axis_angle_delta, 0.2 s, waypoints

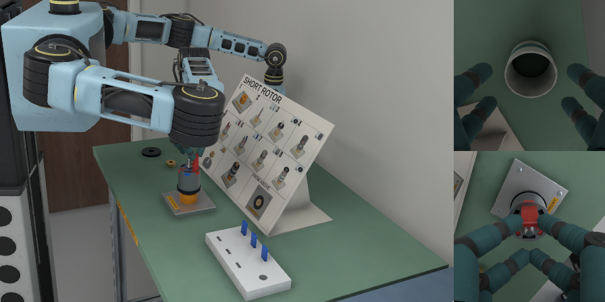R 331 -20 154, -1 -1 -100, -65 -76 2, 11, tips 19 -13 131, 19 14 131, -19 6 128, -19 -6 128. L 592 362 79, 0 0 -100, 100 2 0, 66, tips 19 42 131, 19 -41 131, -19 -41 131, -19 41 131. Base. Camera 307 -1137 677, 9 90 -42, 100 -8 5

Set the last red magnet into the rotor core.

right position: 0.0 0.0 -0.7; gripper: 0.0; thumb: 0.0 1.3 -0.5; index: 0.0 -2.0 -0.9; middle: 0.0 -1.0 -0.5; ring: 0.0 1.0 -0.5
left position: 0.0 0.0 0.0; rotation: 0.99 -0.10 0.05 0.1; gripper: 6.6; thumb: 0.0 0.0 0.0; index: 0.0 0.0 0.0; middle: 0.0 0.0 0.0; ring: 0.0 0.0 0.0
